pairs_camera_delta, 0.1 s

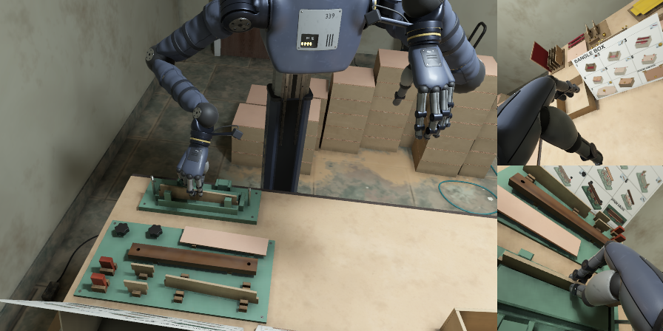R -149 74 1184, -7 78 62, -27 58 -76, 0, tips 16 38 125, 25 51 126, 6 54 125, -10 43 56, -22 41 51. L 323 -100 812, -3 76 65, -14 -65 75, 96, tips 15 12 123, 21 -106 124, 4 -106 125, -13 -107 122, -28 -104 102. Base. Camera 902, 3 -76 -65

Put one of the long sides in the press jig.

R: position x=-1 y=+3 z=+2 rotation rx=+0.0 ry=+0.1 rz=+0.1 thumb thumb_x=+7 thumb_y=+25 thumb_z=-11 index index_x=-3 index_y=-8 index_z=-3 middle middle_x=-1 middle_y=-10 middle_z=-5 ring ring_x=+0 ring_y=+0 ring_z=+0 little little_x=+0 little_y=+0 little_z=+0 | L: position x=+0 y=+0 z=+0 | base forward=+0 left=+0 turn_left=+0.0
